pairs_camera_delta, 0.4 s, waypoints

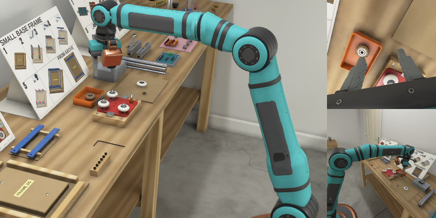R -219 -138 2012, -8 88 47, 92 -12 37, 56. Camera 944, 7 -88 -47

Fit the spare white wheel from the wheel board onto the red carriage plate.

position x=+124 y=-22 z=+89 rotation rx=+0.2 ry=+0.1 rz=-0.1
